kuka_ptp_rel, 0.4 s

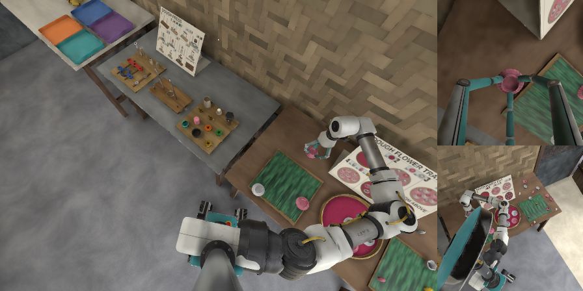R joints 65 66 -65 84 -101 88 37, 536 -421 87, 1 0 -100, -93 37 -1, 38, tips 0 -25 199, 23 13 199, -21 12 199. Torso joints 376. Base. Camera 55 1 1078, 38 8 -92, 20 -98 -1

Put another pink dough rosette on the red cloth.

PTP_REL {A1 -5.31, A2 12.84, A3 0.37, A4 6.13, A5 4.80, A6 -5.38, A7 -5.40}
GRIP(22.9)
